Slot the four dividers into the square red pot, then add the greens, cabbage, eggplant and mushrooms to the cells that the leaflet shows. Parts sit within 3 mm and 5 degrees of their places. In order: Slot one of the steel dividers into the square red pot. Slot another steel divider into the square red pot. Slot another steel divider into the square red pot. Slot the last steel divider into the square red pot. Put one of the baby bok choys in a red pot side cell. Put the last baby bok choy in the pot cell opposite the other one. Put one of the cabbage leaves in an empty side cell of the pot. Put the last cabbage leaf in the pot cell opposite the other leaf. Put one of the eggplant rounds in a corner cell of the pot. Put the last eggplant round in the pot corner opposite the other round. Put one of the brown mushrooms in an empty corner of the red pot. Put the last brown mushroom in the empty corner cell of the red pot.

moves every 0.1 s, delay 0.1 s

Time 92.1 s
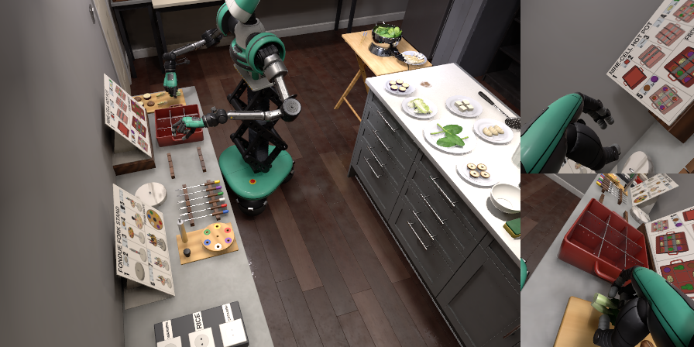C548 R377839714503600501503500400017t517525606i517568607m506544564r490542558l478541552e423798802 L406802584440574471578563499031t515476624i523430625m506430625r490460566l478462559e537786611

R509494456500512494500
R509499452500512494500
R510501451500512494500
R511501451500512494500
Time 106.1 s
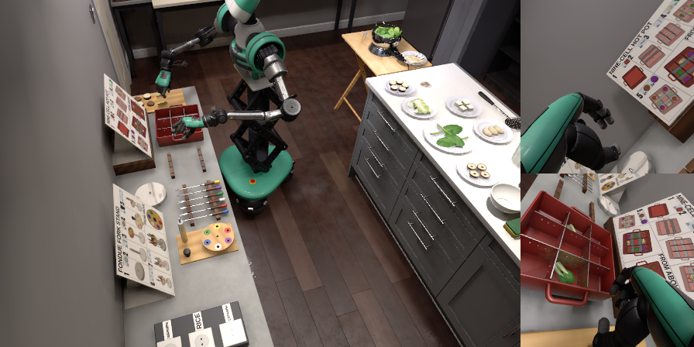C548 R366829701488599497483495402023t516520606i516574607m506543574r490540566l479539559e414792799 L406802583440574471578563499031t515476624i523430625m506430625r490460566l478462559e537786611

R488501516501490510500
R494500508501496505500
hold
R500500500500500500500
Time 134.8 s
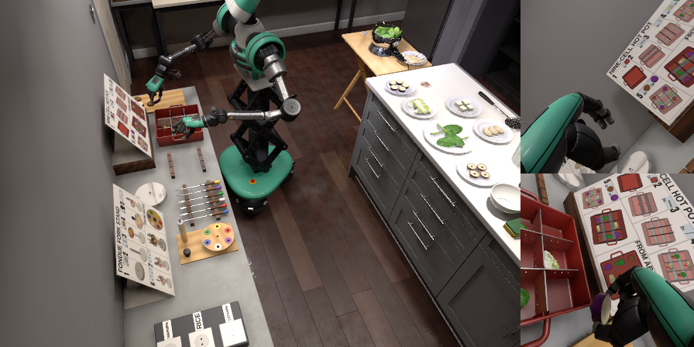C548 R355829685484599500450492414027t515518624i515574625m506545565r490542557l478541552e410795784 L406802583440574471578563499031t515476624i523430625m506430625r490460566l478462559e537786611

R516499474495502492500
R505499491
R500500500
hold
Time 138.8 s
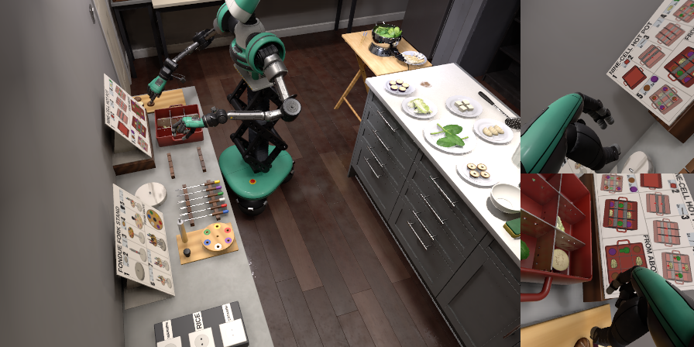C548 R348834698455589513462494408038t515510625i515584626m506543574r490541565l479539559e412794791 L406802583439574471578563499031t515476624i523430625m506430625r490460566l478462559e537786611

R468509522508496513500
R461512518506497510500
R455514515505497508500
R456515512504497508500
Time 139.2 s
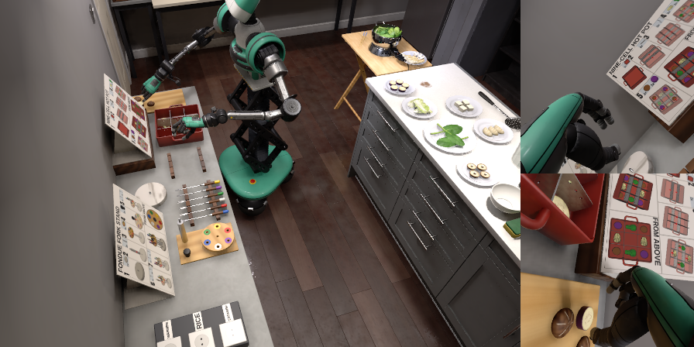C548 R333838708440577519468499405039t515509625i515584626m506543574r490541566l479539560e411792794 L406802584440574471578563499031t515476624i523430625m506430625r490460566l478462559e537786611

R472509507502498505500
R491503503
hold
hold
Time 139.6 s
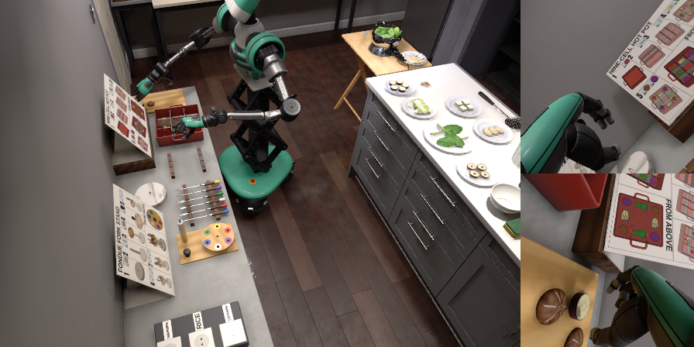C548 R323841711435573520471500404039t515509625i515584626m506543574r490541566l479539560e409791791 L406802583440574471578563499031t515476624i523430625m506430625r490460566l478462559e537786611

hold
hold
R494514500
R489528500500500501500
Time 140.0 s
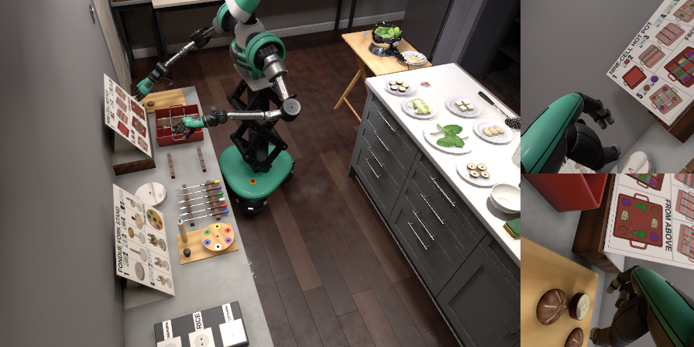C548 R323842711435573520471500404039t515509625i515584626m506543574r490541566l479539560e409791791 L406802583440574471578563499031t515476624i523430625m506430625r490460566l478462559e537786611

R492530500
R497523500
R499513500
hold
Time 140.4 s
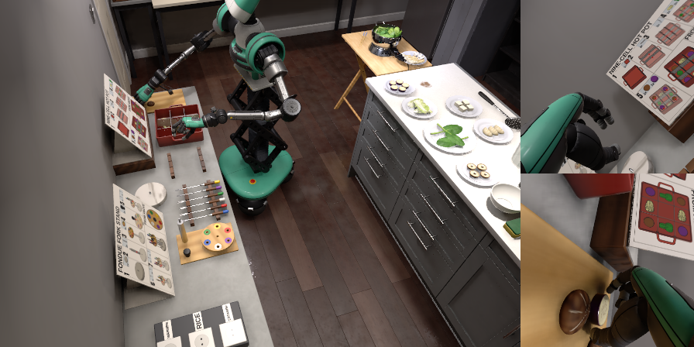C548 R320853711435573520471500404039t515509625i515584626m506543574r490541566l479539560e410794786 L406802583440574471578563499031t515476624i523430625m506430625r490460566l478462559e537786611

hold
Rt500502500i500498500
Rt500504500i500496500
Ri500496500
Ri500495500
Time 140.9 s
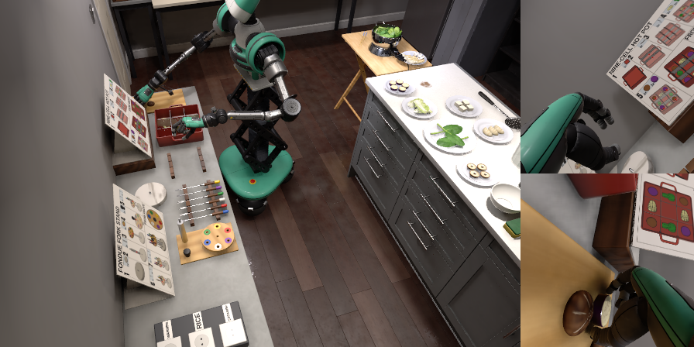C548 R320854711434573520471500404036t514511625i515582626m506543574r490541566l479539560e410795785 L406802583440574471578563499031t515476624i523430625m506430625r490460566l478462559e537786611

Rt501503500i500495500
Rt501503500i500495500
Rt500504500i500494500
Rt500504500i500494500
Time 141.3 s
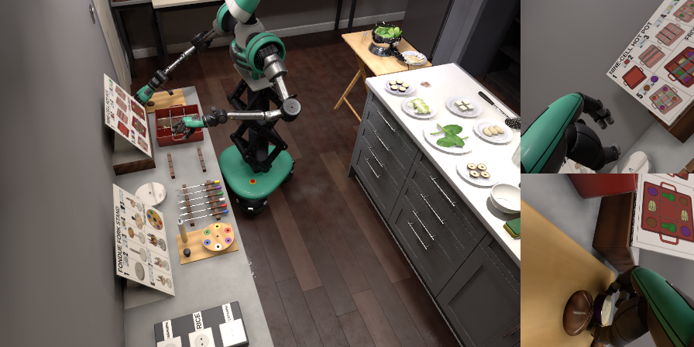C548 R320854711434573520471500404031t515514625i515576626m506543574r490541566l479539560e410795786 L406802583440574471578563499031t515476624i523430625m506430625r490460566l478462559e537786611

Rt500504500i500494500
Rt501503499i501496499l500500499
Rt501508499i501493499m500500497r500500497l500500498
Rl501500497
Rt501509499i501492499m500500497r500500497
Rm500500497r500500497l501500497
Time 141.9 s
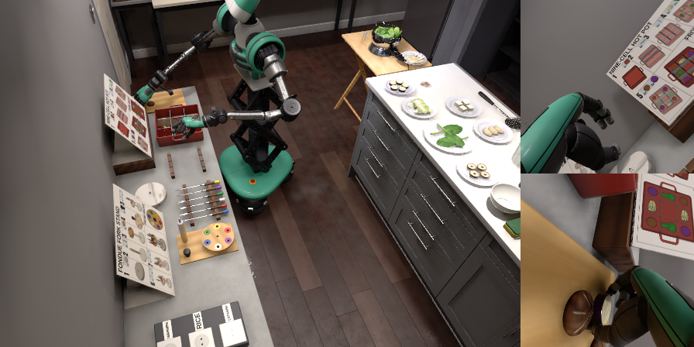C548 R320854711434573520471500404027t515516624i515573626m506543572r490541564l479539558e410795786 L406802583440574471578563499031t515476624i523430625m506430625r490460566l478462559e537786611

Rm500500497
R500497500m500500497r500500497l500500498
R500494500m500500497r500500497l500501498
R500490500
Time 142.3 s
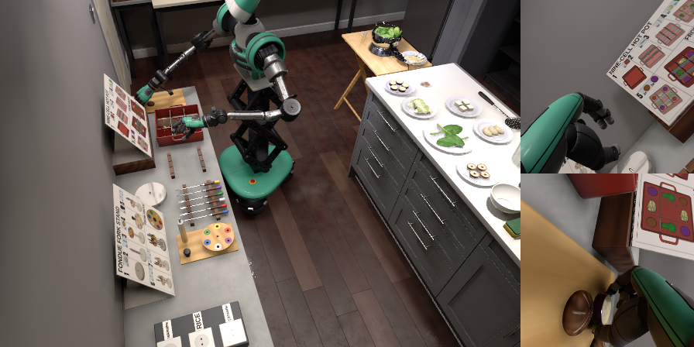C548 R320853711434573520471500404026t515517624i516573626m506543568r490540561l479539555e410795786 L406802583440574471578563499031t515476624i523430625m506430625r490460566l478462559e537786611

R501485500m500501498r500501498l500501498
R508472500500501498500
R516461499499501496500
R521459497498502496500m500500499r499501499l500501499e496486517
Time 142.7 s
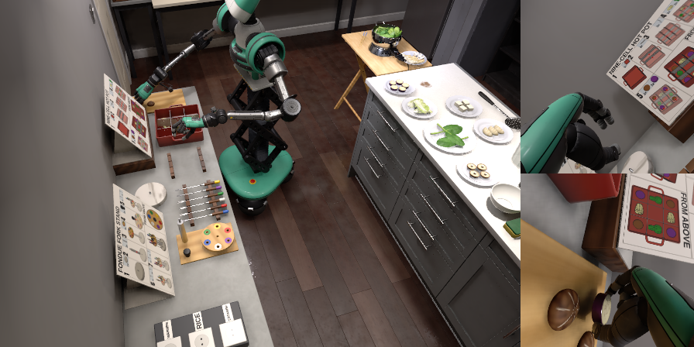C548 R321846711435573520470500405027t515517624i516573626m506544565r490541558l479540553e410792789 L406802583440574471578563499031t515476624i523430625m506430625r490460566l478462559e537786611

R523463493498502496500
R527471487497502494500
R531480480496503492500
R536490473496503491500
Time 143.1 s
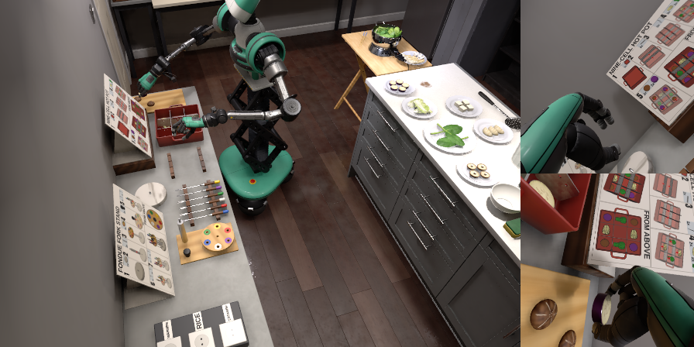C548 R331830707441578519468498405027t515517624i516573626m506544565r490542557l478541552e409788794 L406802584439574471578563499031t515476624i523430625m506430625r490460566l478462559e537786611

R539497469495503491500
R540500467495504491500
R540500467495504491500
R540499467495503490500
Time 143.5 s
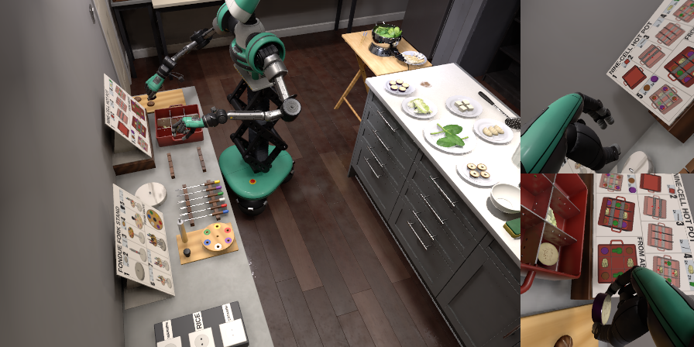C548 R348828694452587515463496407027t515517624i516573626m506544565r490542557l478541552e409793788 L406802583440574471578563499031t515476624i523430625m506430625r490460566l478462559e537786611

R540500467496503490500
R541500467496504491500
R541500467495504491500
R540500467495503491500
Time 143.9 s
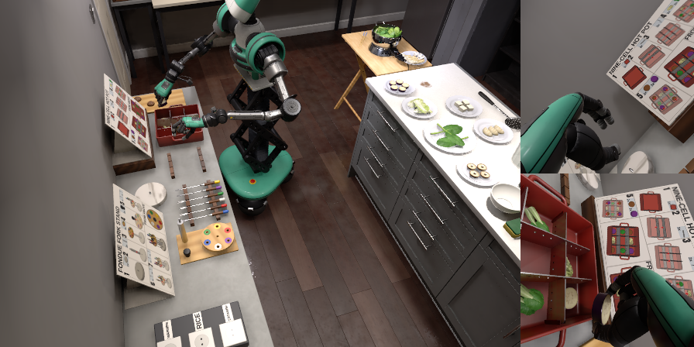C548 R366829680466593511457495410027t515517624i516573626m506544565r490542557l478541552e412798777 L406802583440574471578563499031t515476624i523430625m506430625r490460566l478462559e537786611

R540500467495503491500
R540500467495503491500e509508473
R541500467495503491500
R540500468495504491500
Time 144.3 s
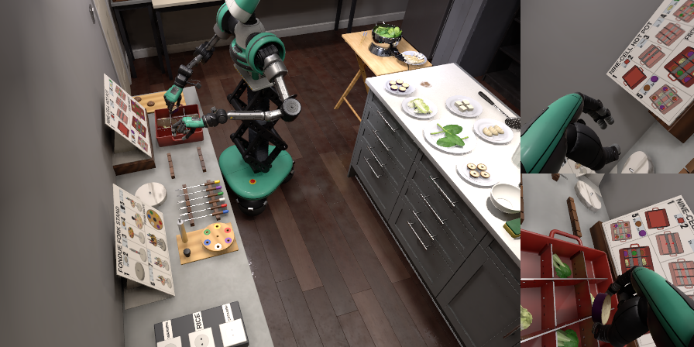C548 R384829665479598505452494413027t515517624i516573626m506544565r490542557l478541552e416803766 L406802583440574471578563499031t515476624i523430625m506430625r490460566l478462559e537786611

R541500468495504491500
R541501468495503491500
R537500470495503492500
R523500482497502495500
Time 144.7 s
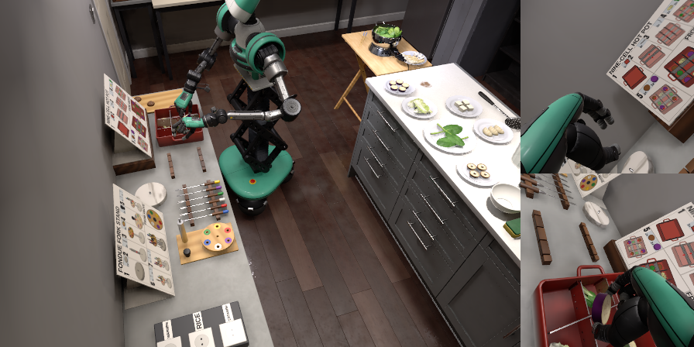C548 R402829650493600498446495416027t515517624i516573626m506544565r490542557l478541552e422807753 L406802583440574471578563499031t515476624i523430625m506430625r490460566l478462559e537786611

R508500494
hold
hold
hold
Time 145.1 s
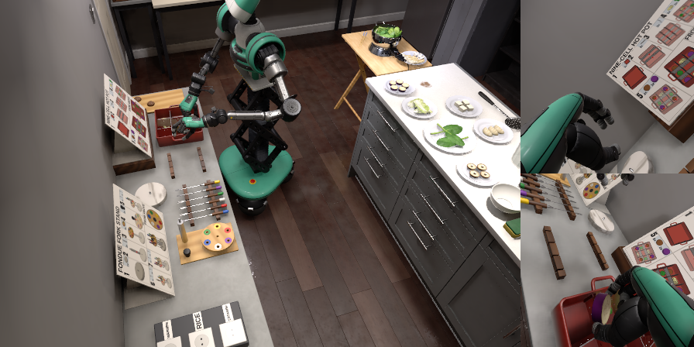C548 R409829645497600496445495417027t515517624i516573626m506544565r490542557l478541552e425807749 L406802583440574471578563499031t515476624i523430625m506430625r490460566l478462559e537786611

hold
R501512501
R501523501
R501528502
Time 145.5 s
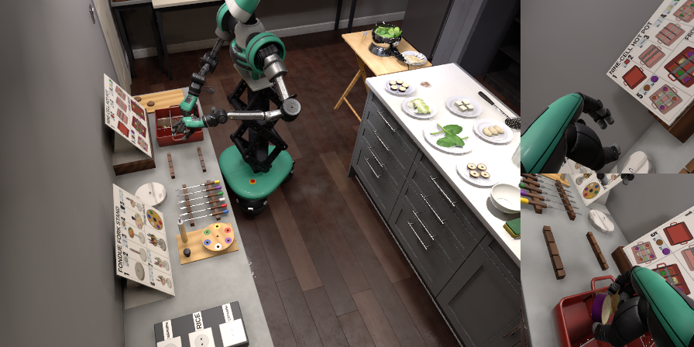C548 R409831645497600496445495417027t515517624i516573626m506544565r490542557l478541552e426808750 L406802583440574471578563499031t515476624i523430625m506430625r490460566l478462559e537786611

R501528501
R501528501
R501525501e502503505
R501520501
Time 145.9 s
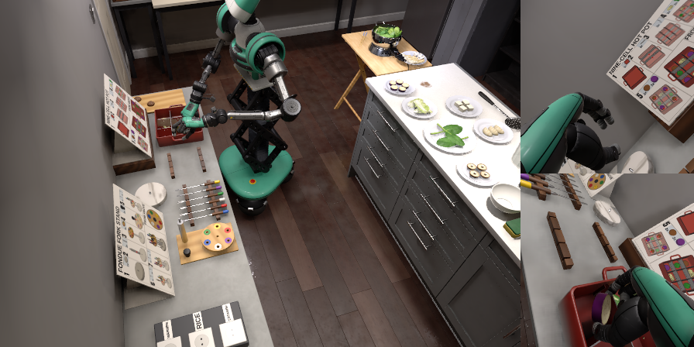C548 R409844646497600496445495417027t515517624i516573626m506544565r490542557l478541552e429810752 L406802583440574471578563499031t515476624i523430625m506430625r490460566l478462559e537786611

R500515500t501505500i500494499
R500508500t500502500i500498500
R500503500t500499500i500501500
Rt500499500
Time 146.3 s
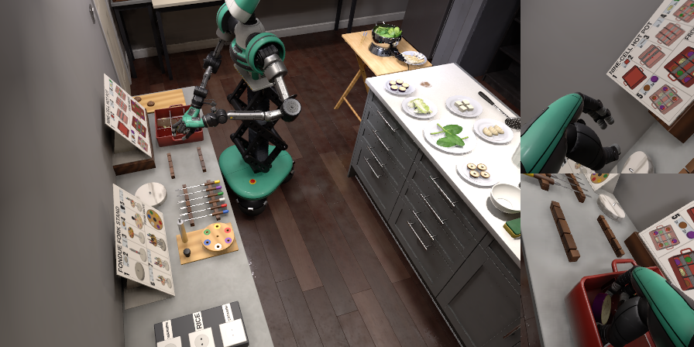C548 R409851646497600496445495417027t515516624i515573626m506544565r490542557l478541552e429811753 L406802583440574471578563499031t515476624i523430625m506430625r490460566l478462559e537786611

Rt500498500i500502500
Rt500498500i500502500
R500499501t500497500i501503500
hold
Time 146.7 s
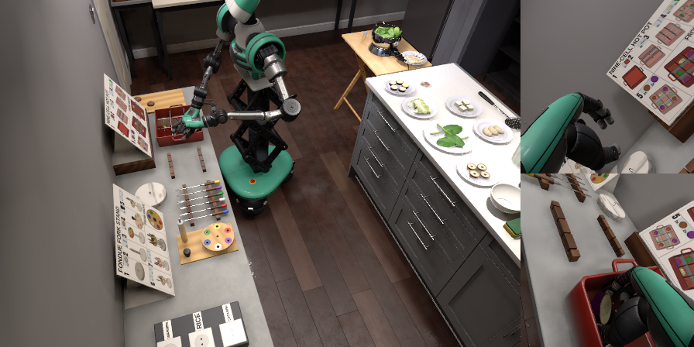C548 R409851646497600496445495417030t515515624i515576626m506544565r490542557l478541552e429811753 L406802583440574471578563499031t515476624i523430625m506430625r490460566l478462559e537786611

Ri500501500
Rt500498500
hold
Rt499498499
R500499500
R500497500
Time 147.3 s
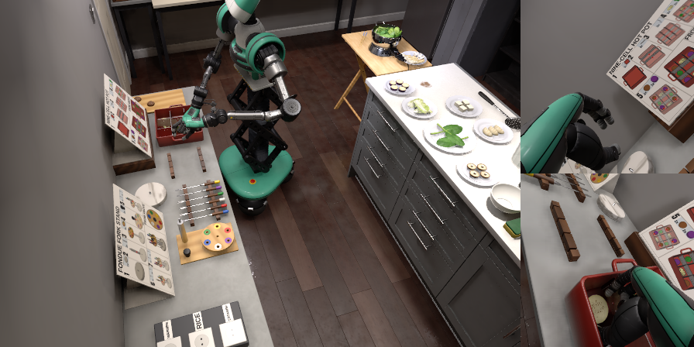C548 R409851646497600496445495417034t515512624i516577626m506544565r490542557l478541552e429811753 L406802583440574471578563499031t515476624i523430625m506430625r490460566l478462559e537786611

R500493500
R500479500t499500500
R500464500
R499457501t500501501i500502500m500500502r500500502l500499501
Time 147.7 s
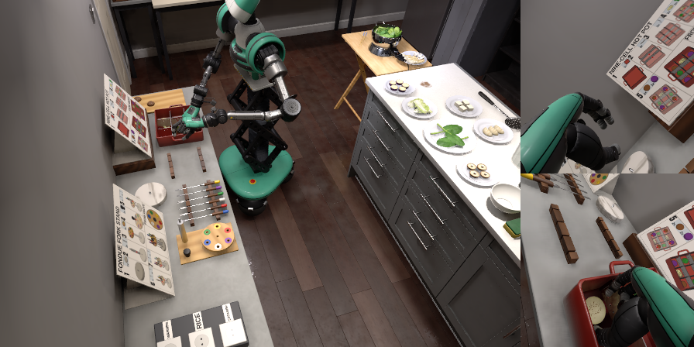C548 R409847646497600496445495417034t515511624i516577626m506544565r490542557l478541552e429810753 L406802583440574471578563499031t515476624i523430625m506430625r490460566l478462559e537786611

R496460504t501503501i500501500m500499505r500499504l500499504
R485470513m500500506l500499503
R475482522501499499500t500503500m500500506
R466492531m500500505r500500502l501498503
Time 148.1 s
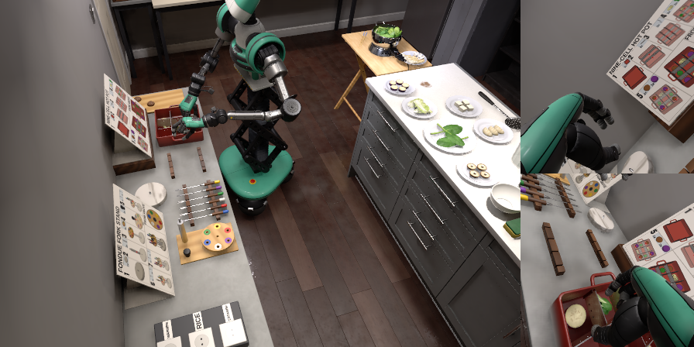C548 R406830648497600496445495417032t515514625i515578626m506543569r490541561l478540555e425808753 L406802583439574471578563499031t515476624i523430625m506430625r490460566l478462559e537786611

R461498536t500501500e485494532
R460500538r500500502
R459500538501500499500r500500502l501500502
R459500538r500500502
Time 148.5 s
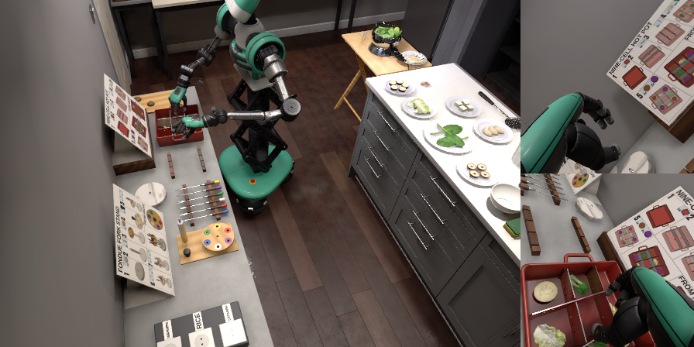C548 R390828663498600496445496416031t515515624i515578626m506543574r490541563l479538558e419806766 L406802584439574471578563499031t515476624i523430625m506430625r490460566l478462559e537786611

R459500538501499500500r500500502l500501501
R459501539501499500500l500501501
R459501539r500499501
R459501539
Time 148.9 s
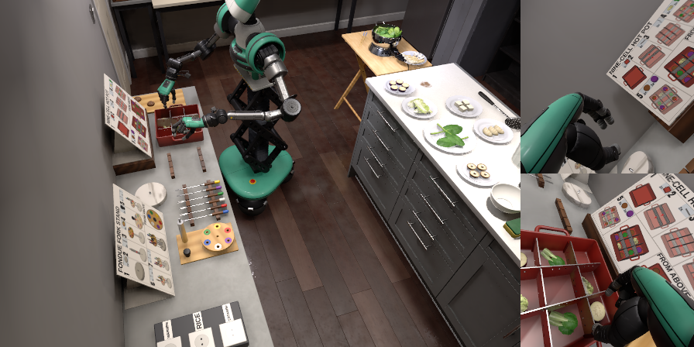C548 R373828680499600498446497416031t515515624i515578626m506543574r490541565l479539559e415802779 L406802583439574471578563499031t515476624i523430625m506430625r490460566l478462559e537786611

R459500538501500499500
R459500537
R462499534
R476499521
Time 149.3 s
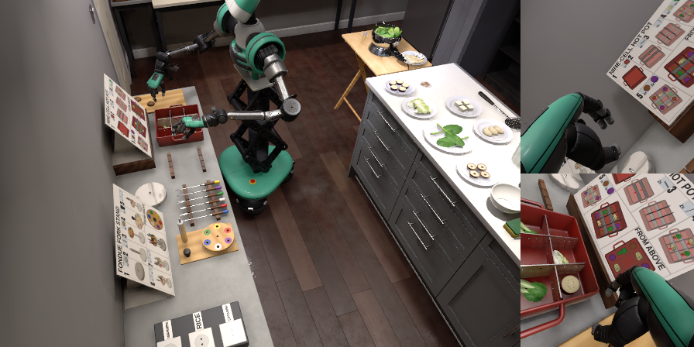C548 R355829697500600499446499416031t515515624i515578626m506543574r490540566l479539560e413796788 L406802584440574471578563499031t515476624i523430625m506430625r490460566l478462559e537786611

R492500507
R500500500
hold
hold
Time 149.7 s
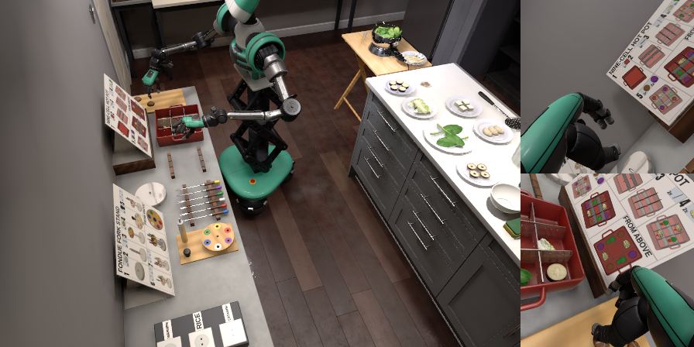C548 R348829703500600498446499416031t515515624i515578626m506543574r490540566l479539560e412795789 L406802584440574471578563499031t515476624i523430625m506430625r490460566l478462559e537786611

hold
hold
R501501500
hold
R500500500
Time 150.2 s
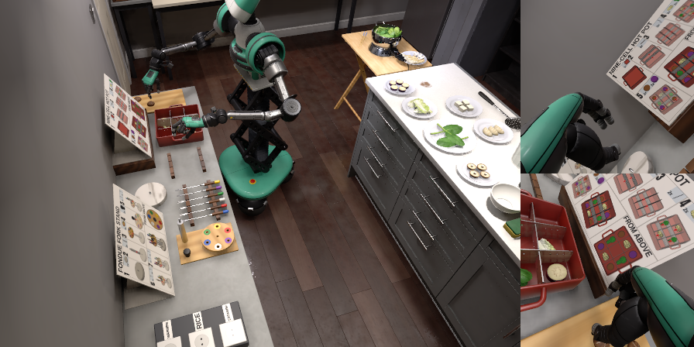C548 R349829702500600499446499416031t515515624i515578626m506543574r490540566l479539560e412795789 L406802584440574471578563499031t515476624i523430625m506430625r490460566l478462559e537786611

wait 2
Rt500499500i499501500
Rt500493501i499508501
Rt500484501i500518500
Rt500479499i500523498
Rt500480497i500518497
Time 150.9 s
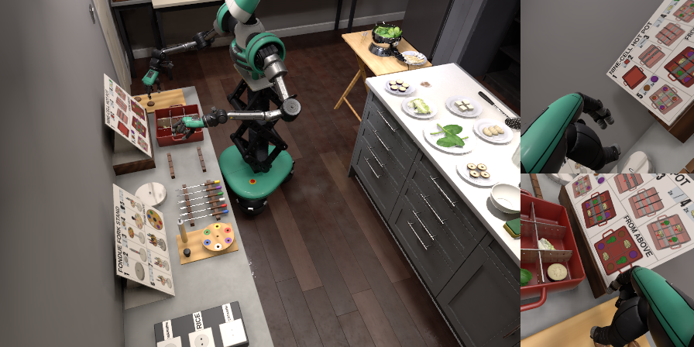C548 R349829702500600499446499416042t515508625i515587627m506543574r490540566l479539560e412795789 L406802583440574471578563499031t515476624i523430625m506430625r490460566l478462559e537786611

Ri500510498
Rt500493499
hold
hold
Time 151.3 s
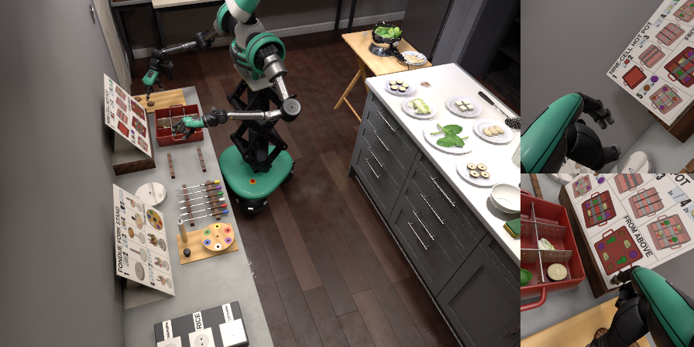C548 R349829702500600499446499416071t515489623i515606624m506543574r490540566l479539560e412795789 L406802583440574471578563499031t515476624i523430625m506430625r490460566l478462559e537786611

hold
R493508507t500507502i500496502
R485517514t500509502i500493502
R482521517501499500500t500509501i500489501
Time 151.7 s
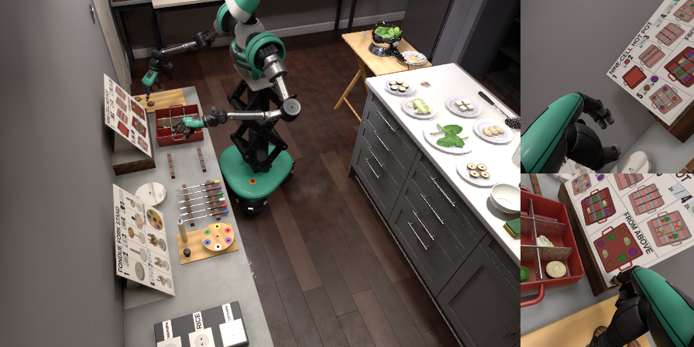C548 R347831704500600499446499416068t515491624i515603624m506543574r490540566l479539560e412795790 L406802583440574471578563499031t515476624i523430625m506430625r490460566l478462559e537786611

R483521516t500507500i500489500
R483520516t500508499
R483520516t500510494i500492491
R482520516t500512487i501488483
